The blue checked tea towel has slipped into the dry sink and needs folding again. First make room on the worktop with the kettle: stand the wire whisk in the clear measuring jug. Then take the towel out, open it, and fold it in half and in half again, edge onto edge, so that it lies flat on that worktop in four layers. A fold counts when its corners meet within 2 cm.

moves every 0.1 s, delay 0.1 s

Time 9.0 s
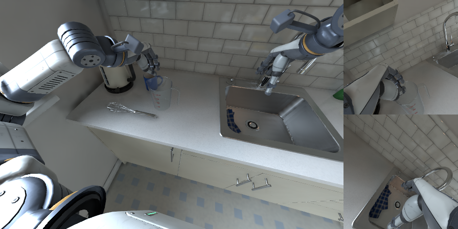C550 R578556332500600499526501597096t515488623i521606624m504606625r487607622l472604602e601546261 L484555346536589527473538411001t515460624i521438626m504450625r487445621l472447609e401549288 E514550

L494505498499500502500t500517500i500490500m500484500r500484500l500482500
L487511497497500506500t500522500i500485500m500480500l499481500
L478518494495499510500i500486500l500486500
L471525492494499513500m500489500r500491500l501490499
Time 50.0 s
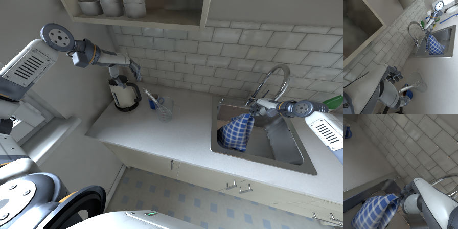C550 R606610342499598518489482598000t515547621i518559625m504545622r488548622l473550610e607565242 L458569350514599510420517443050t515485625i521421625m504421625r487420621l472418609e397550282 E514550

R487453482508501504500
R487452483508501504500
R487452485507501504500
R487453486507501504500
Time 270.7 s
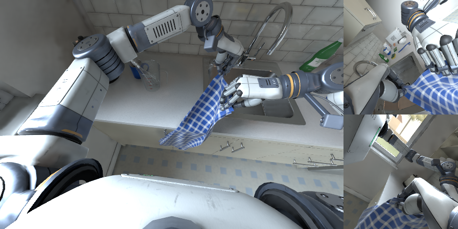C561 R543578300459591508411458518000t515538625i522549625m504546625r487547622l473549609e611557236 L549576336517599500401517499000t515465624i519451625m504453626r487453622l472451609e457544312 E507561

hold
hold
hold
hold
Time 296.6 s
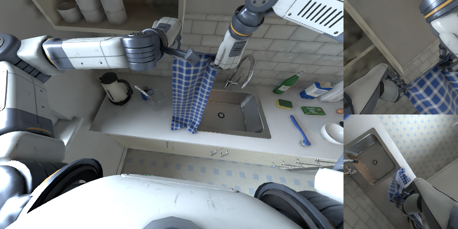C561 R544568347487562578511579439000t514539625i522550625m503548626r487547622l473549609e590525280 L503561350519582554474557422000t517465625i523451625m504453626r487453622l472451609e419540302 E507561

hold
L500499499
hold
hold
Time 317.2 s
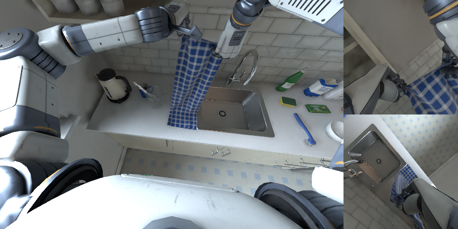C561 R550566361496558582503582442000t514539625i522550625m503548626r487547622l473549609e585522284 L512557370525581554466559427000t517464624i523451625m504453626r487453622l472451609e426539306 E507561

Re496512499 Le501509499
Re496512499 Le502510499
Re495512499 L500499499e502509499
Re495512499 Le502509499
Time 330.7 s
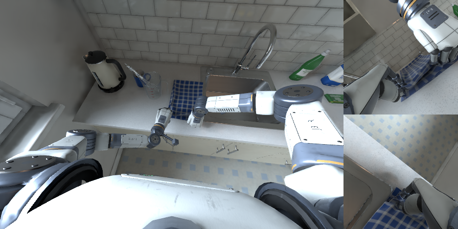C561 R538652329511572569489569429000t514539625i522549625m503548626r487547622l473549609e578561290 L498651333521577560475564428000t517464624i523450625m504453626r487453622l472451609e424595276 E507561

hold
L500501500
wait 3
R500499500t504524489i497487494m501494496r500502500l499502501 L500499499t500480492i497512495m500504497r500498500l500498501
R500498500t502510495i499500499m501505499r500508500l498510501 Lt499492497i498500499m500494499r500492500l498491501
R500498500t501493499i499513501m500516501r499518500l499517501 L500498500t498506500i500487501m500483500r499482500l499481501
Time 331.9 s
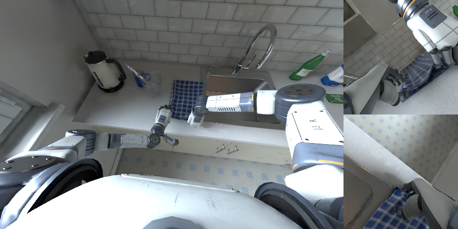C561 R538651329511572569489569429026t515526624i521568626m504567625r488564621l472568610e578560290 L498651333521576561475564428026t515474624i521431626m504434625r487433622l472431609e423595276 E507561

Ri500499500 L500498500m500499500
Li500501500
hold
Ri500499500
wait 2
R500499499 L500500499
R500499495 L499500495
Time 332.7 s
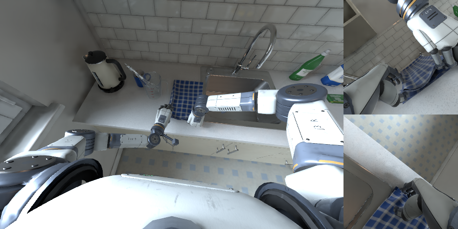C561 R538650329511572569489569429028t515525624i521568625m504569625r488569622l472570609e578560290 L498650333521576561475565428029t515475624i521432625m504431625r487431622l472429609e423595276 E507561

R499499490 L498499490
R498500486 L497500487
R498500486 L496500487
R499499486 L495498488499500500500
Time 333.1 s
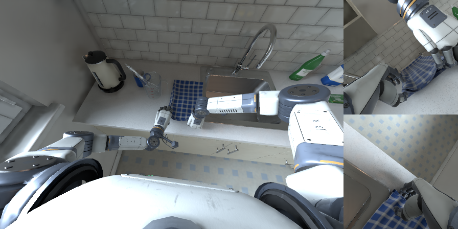C561 R537650324511572569489569429028t515525624i521568625m504569625r488569622l472570609e580560289 L497650328521576561474565428029t515475624i521432625m504431625r487431622l472429609e421595273 E507561

R501496487 L494496489
R504491488 L489492492497501501500
R506485489 L483486494495501502500
R508481490 L479481496494501502500e475477502
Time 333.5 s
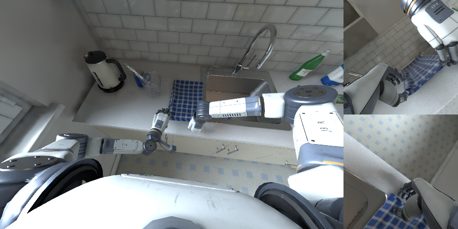C561 R538647319511572569489570429028t515525624i521568625m504569625r488569622l472570609e584558287 L492647324521579558473562426029t515475624i521432625m504431625r487431622l472429609e414591272 E507561

R509480492 L478479498494502502500
R508483493 L481482498494502502500
R507486495 L485486499495501502500
R504492497 L491492500
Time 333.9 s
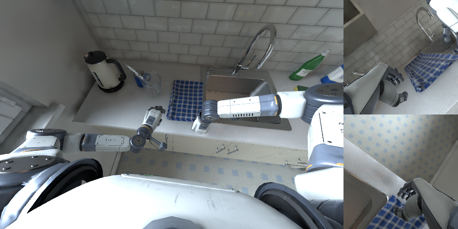C561 R541639315511572568489569429028t515525624i521568625m504569625r488569622l472570609e589553284 L484639322519584550470554421029t515475624i521432625m504431625r487431622l472429609e405581272 E507561

hold
hold
hold
hold
R509497499500502500500 L509500506498500501500
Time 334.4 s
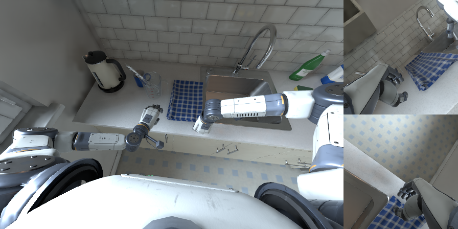C561 R542638315511572569489569429028t515525624i521568625m504569625r488569622l472570609e589552283 L482638322519585549469553421029t515475624i521432625m504431625r487431622l472429609e404581272 E507561

R520494498500504500500 L519499512495500502500
R530491497500505500500 L529497518493500502500
R536490496500506500500e523486477 L534497521492500503500
R537489495500506500500 L535498524492500504500
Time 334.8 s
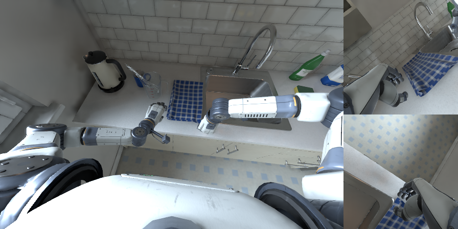C561 R550635314514572568485570430028t515525624i521568625m504569625r488569622l472570609e595550278 L490638327517588544468547418029t515475624i521432625m504431625r487431622l472429609e410583277 E507561

R536489496500506500500 L535500526491501504500e534501531
R532490496500507500500 L532502528491501503500e534496530
R529490497500507499500 L529504531491500503500
R526491498500506499500 L525507533490500504500
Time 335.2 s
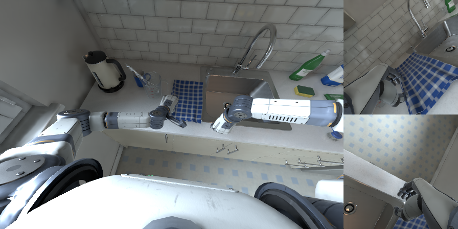C561 R566630312520572566478570432028t515525624i521568625m504569625r488569622l472570609e604545266 L505638338512594531465534413029t515475624i521432625m504431625r487431622l472429609e424584290 E507561

R523492498500506500500 L522509535490500504500
R522493498500507500500 L522509537490500503500
R521493498500507499500 L521510536490500503500
R518493499500506499500 L518511532491501503500e542487514
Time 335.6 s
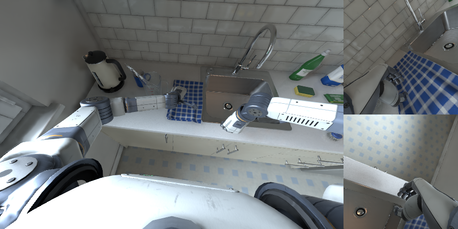C561 R577627310527572564472569434028t515525624i521568625m504569625r488569622l472570609e608543257 L515642353506598516463517409029t515475624i521432625m504431625r487431622l472429609e441581299 E507561

R515494499500504500500 L515512527493501503500
R510496499500503500500 L510513518496500502500
R505498499 L505515509
R502499500 L501517503
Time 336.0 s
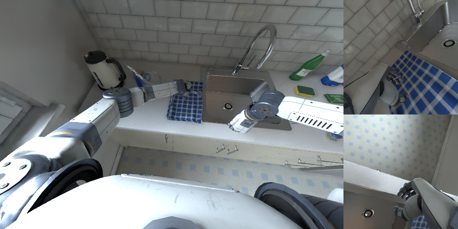C561 R583624309531572562467569436028t515525624i521568625m504569625r488569622l472570609e610543253 L522647364502600505462505408029t515475624i521432625m504431625r487431622l472429609e458577303 E507561

L499516501500500500500
L499509500
L500503500
hold
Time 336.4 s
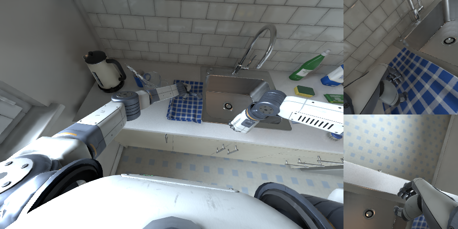C561 R584624309532572562467570436028t515525624i521568625m504569625r488569622l472570609e610543252 L522653365502600505462505408029t515475624i521432625m504431625r487431622l472429609e463579301 E507561

hold
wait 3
L499501500
L500502500
L500502500
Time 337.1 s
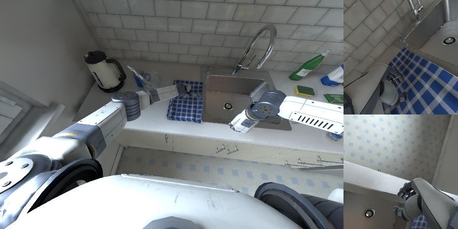C561 R584624309532572562467570436028t515525624i521568625m504569625r488569622l472570609e610543252 L522653365502600505462505408029t515475624i521432625m504431625r487431622l472429609e463579301 E507561

L500502500
L500502500
L499501500500499500500
L496501501
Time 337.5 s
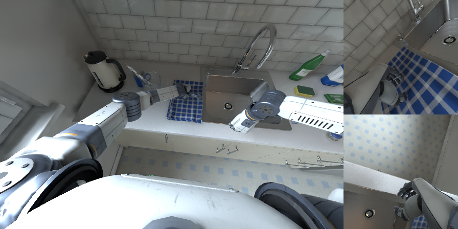C561 R584624309532572562467570436028t515525624i521568625m504569625r488569622l472570609e610543252 L522654365502600505463505407029t515475624i521432625m504431625r487431622l472429609e463580301 E507561

L494502501500499500500
L493502501500498500500
L493501501
L493502501500498500500
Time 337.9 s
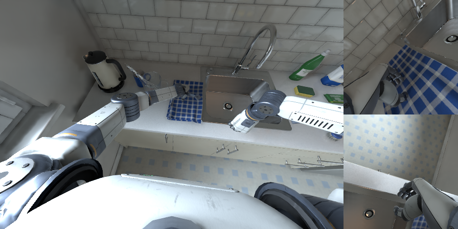C561 R584624309532572562467570436028t515525624i521568625m504569625r488569622l472570609e610543252 L520655365502600505465505407029t515475624i521432625m504431625r487431622l472429609e462580301 E507561

L495502500
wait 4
L499501500
hold
L499502501
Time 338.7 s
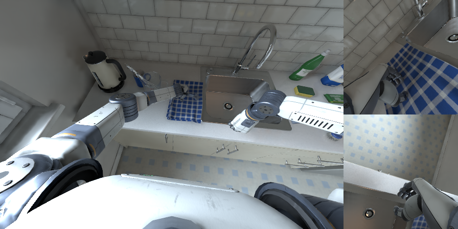C561 R584624309532572562467570436028t515525624i521568625m504569625r488569622l472570609e610543252 L518655365502600505466505406028t516474624i521432625m504431625r487431622l472429609e460580301 E507561

hold
L500502500t498501500
L498502500
L495502501500499500500t498501501
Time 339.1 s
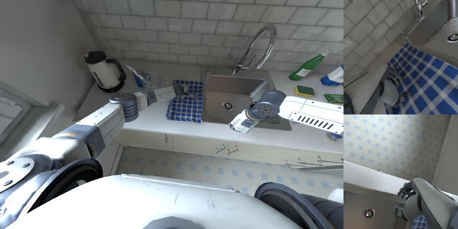C561 R584624309532572562467570436028t515525624i521568625m504569625r488569622l472570609e610543252 L518655365502600505466505406028t515474624i521432625m504431625r487431622l472429609e460580301 E507561

L493502501
L493502501500499500500
L492502501500498500500
L492502501t498502500
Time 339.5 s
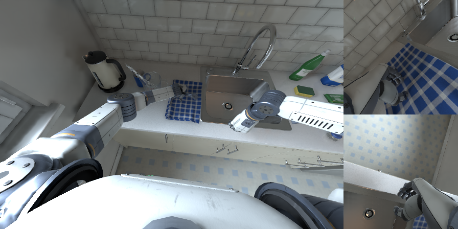C561 R584624309532572562467570436028t515525624i521568625m504569625r488569622l472570609e610543252 L516655366502600505467505406027t515474625i521432625m504431625r487431622l472429609e459580301 E507561

L494503500500499500500t498503500
R500500500
L498502500
hold
hold
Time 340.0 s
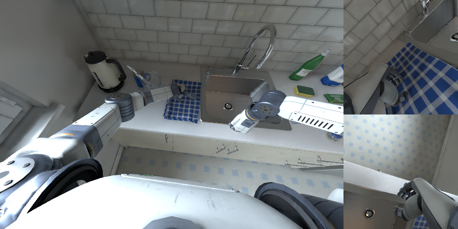C561 R584624309532572562467570436028t515525624i521568625m504569625r488569622l472570609e610543252 L514655366502600505469505405028t515474624i521432625m504431625r487431622l472429609e457581301 E507561

L500492499
L500484498t499503500
L501479496501500500500t500501500
L500478493502500500500t501499500
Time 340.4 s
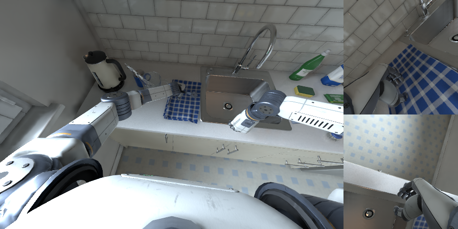C561 R584624309532572562467570436028t515525624i521568625m504569625r488569622l472570609e610543252 L514651365502600505469505405030t514477625i521432625m504431625r487431622l472429609e455580302 E507561

L497478485503501499500t501498500
L494481475505502498500
L491484465507503497500
L488485459508503497500e462504487
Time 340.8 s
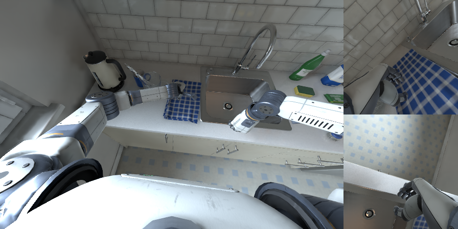C561 R584624309532572562467570436028t515525624i521568625m504569625r488569622l472570609e610543252 L512642357504599512467512406029t514475625i521432625m504431625r487431622l472429609e444579301 E507561

L484486459508503497500e463502485
L481487460508504497500
L477489463507504497500
L472490466506503497500
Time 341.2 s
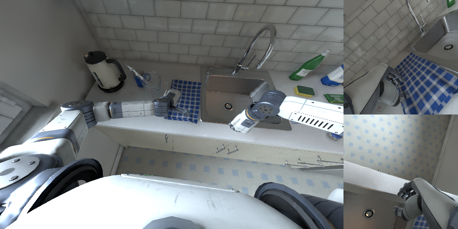C561 R584624309532572562467570436028t515525624i521568625m504569625r488569622l472570609e610543252 L505635340510597524463526411029t515475625i521432625m504431625r487431622l472429609e427581294 E507561

L468491470506503498500
L464491472506504498500
L464492474506504498500e462481472
L466493476505503498500
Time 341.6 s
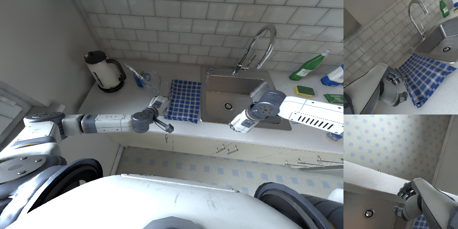C561 R584624309532572562467570436028t515525624i521568625m504569625r488569622l472570609e610543252 L490630327515593533461536416029t515475625i521432625m504431625r487431622l472429609e409578282 E507561

L473494481504503498500
L481496486503502498500
L490498493501501499500
hold
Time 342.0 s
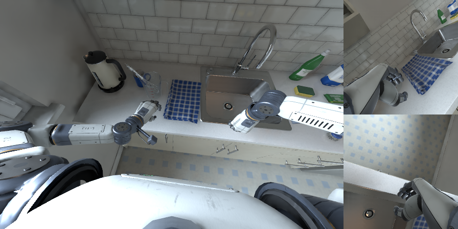C561 R584624309532572562467570436028t515525624i521568625m504569625r488569622l472570609e610543252 L480627320519590538459543419029t515475625i521432625m504431625r487431622l472429609e398570272 E507561

hold
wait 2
L499500500
hold
hold
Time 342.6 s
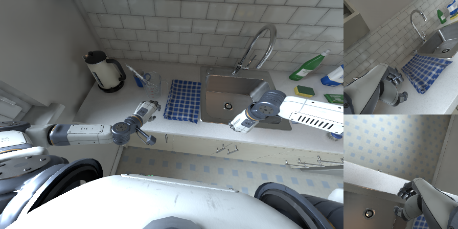C561 R584624309532572562467570436028t515525624i521568625m504569625r488569622l472570609e610543252 L479627320519591538459542419029t515475625i521432625m504431625r487431622l472429609e397569271 E507561

hold
hold
hold
hold
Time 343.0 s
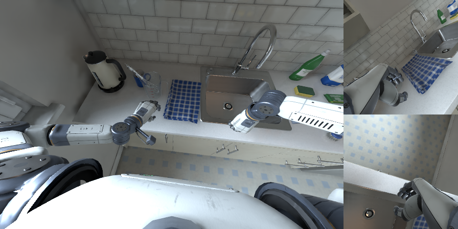C561 R584624309532572562467570436028t515525624i521568625m504569625r488569622l472570609e610543252 L479627320519591538459542419029t515475625i521432625m504431625r487431622l472429609e397569271 E507561

hold
hold
hold
hold
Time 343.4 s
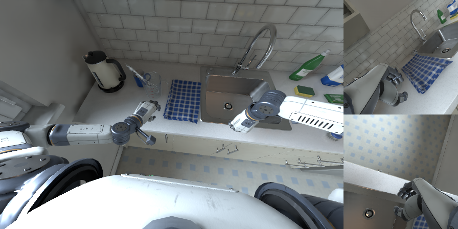C561 R584624309532572562467570436028t515525624i521568625m504569625r488569622l472570609e610543252 L479627320519591538459542419029t515475625i521432625m504431625r487431622l472429609e397569271 E507561

done
